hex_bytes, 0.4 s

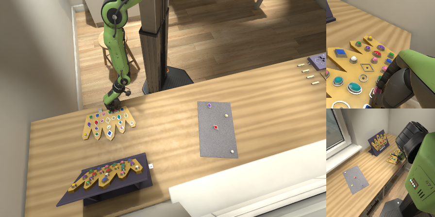R -276 848 384, 6 97 -23, -95 -2 -32, 5, tips 15 32 124, 16 60 125, 7 44 68, -10 42 60. Base. Camera 882, 0 91 42, 100 0 0

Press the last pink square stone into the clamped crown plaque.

7EE7FA85D807817840FFF800800800800800800800800800800800800800800800
